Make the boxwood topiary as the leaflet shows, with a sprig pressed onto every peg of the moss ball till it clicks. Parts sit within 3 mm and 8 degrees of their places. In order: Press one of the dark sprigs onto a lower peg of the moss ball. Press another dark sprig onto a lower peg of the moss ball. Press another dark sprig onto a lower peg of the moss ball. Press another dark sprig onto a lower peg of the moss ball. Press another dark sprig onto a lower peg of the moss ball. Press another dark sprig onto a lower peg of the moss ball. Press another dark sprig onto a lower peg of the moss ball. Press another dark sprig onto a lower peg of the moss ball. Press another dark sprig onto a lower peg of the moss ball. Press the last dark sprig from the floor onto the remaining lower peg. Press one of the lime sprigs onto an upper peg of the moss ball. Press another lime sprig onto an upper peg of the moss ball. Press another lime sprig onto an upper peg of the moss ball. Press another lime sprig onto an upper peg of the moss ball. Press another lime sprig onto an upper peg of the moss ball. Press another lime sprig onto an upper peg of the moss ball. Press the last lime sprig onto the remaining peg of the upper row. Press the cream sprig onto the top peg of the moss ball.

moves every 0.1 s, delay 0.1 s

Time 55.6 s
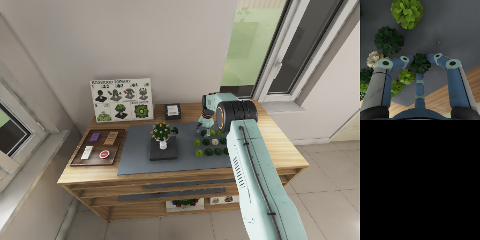C542 R538673414500600500475500597034t500476646i522512647m477513647e542571337 E480542

Rm509495497
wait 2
R500496500t500512495i483490491m517491492
R500492500t500521490i472484483m527485484
R500492499t500526487i468482478m532482479
R500492499i468482478
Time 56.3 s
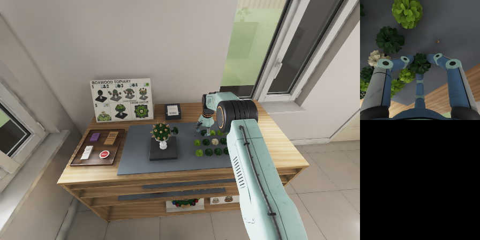C542 R538671414500600500475500597032t500477646i521512646m478512646e542569336 E480542

R499484498499500502500t500525487
R498474496498500504500t500522488i471483481m529484482
R496467491497500509500t500517492i477486487m524487488
R493466486495500514500
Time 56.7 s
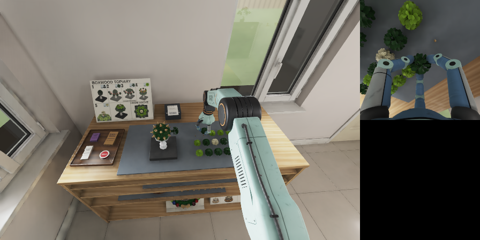C542 R537662413495600498474500597032t500477646i521512646m478513646e543562334 E480542

R492472484494500517500t500520491i473484484m527485485
R492479484495500518500t500522489i471483481m530484482
R492484484495500519500t500525487i468481478m532482479
R491486484496500519500
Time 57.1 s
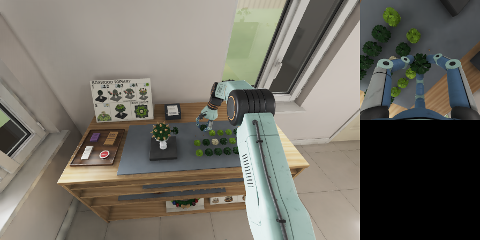C542 R533651406471595492475501597032t500477646i521512646m478513646e548556331 E480542

R491489485497501519500
R492490486497502519500
R492492485497502519500
R492493485497502519500
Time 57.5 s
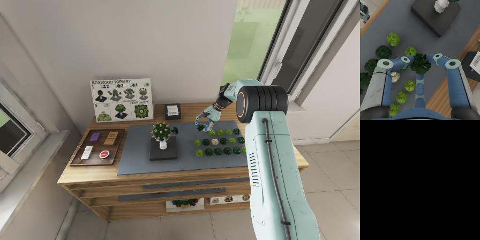C542 R529646399446584489477498597032t500477646i521512646m478513646e554553329 E480542

R492494486498503518500
R492494486499504518500
R492495485499504518500
R492496486499505518500
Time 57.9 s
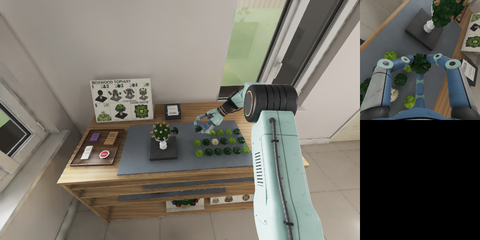C542 R525642393425566490482495598032t500477646i521512646m478513646e558552328 E480542

R491496486499506518500
R491496486499507518500
R491497486499508517500
R490498486499509516500
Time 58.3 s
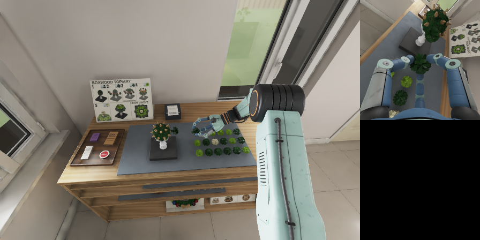C542 R520640387410544498494493600032t500477646i521512646m478513646e560552328 E480542

R489499485499510515500
R489499486499511514500
R489499486499512514500
R488499486499512513500
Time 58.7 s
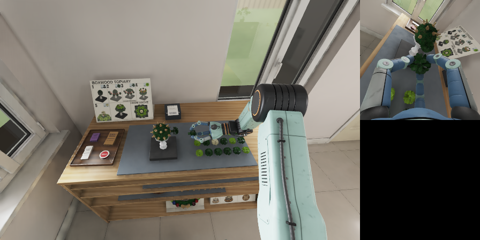C542 R515639381404523512511495599032t500477646i521512646m478513646e561552327 E480542

R486500484499513512500
R485500484499515510500
R483501484499516508500
R480502485500516506500
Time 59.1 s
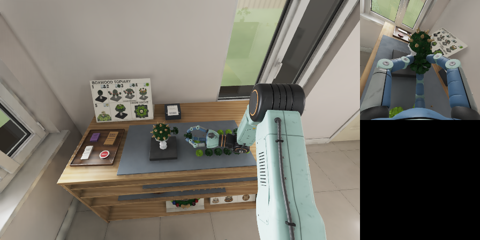C542 R509638375406508533533500594032t500477646i521512646m478513646e557551328 E480542

R478504487501514504500
R479505491501512501500
R482505497501508500500
R485504502
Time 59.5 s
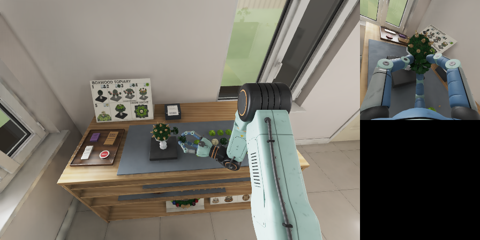C542 R501640371414504551551500586032t500477646i521512646m478513646e548551328 E480542

R492502503500501500500
hold
Ri468483479m532483480
hold
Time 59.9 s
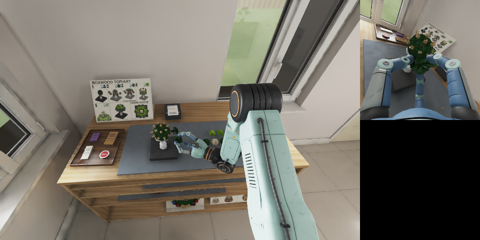C542 R498640372415503553553500585032t500477646i521512646m478513646e546552329 E480542

R499500500
R498501501
R496501501500501500500
R495501502
R495500503
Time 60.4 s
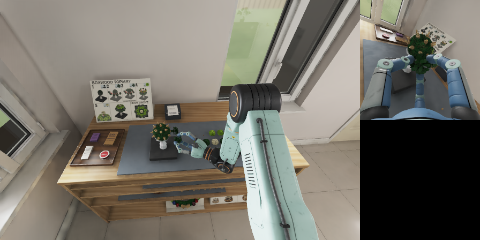C542 R496641372415503553553500585032t500478646i521512646m478513646e545552329 E480542

R495500503
R495500503
R495501503
R496501502
